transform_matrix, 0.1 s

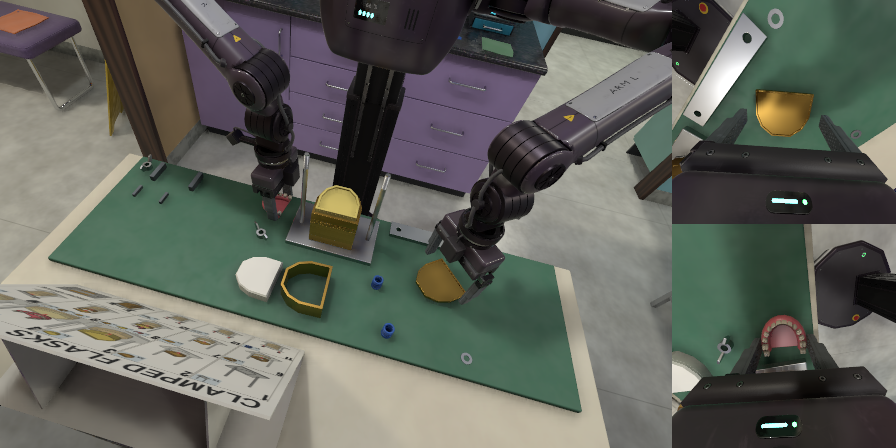R 385 -127 887, 2 10 -99, -99 12 0, 64. L 467 238 917, 0 0 -100, 79 61 0, 105. Base. Camera 873 47 1466, -63 -6 -77, -24 96 12
right matrix: -0.122 -0.992 0.015 0.385 -0.987 0.123 0.102 -0.127 -0.103 -0.003 -0.995 0.887; gripper: 0.064
left matrix: -0.609 0.793 -0.002 0.467 0.793 0.609 0.002 0.238 0.003 0.000 -1.000 0.917; gripper: 0.105
base: 0.000 0.000 0.000

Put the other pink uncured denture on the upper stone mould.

right matrix: -0.122 -0.992 0.015 0.386 -0.987 0.123 0.102 -0.129 -0.103 -0.003 -0.995 0.887; gripper: 0.058
